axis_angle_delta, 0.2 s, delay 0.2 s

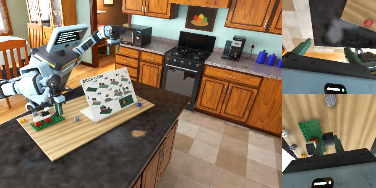R 372 -510 117, 1 0 -100, 90 -44 0, 31. L 471 302 292, 0 0 -100, -47 -88 0, 110. Base. Camera 1025 -1449 831, -13 87 -47, 98 18 7

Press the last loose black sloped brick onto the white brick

right position: -5.4 -1.9 1.7; rotation: -0.13 0.14 -0.98 2.0; gripper: 0.0
left position: 0.0 0.0 0.1; rotation: 0.01 -0.97 -0.25 0.1
base: 0.0 0.0 0.0
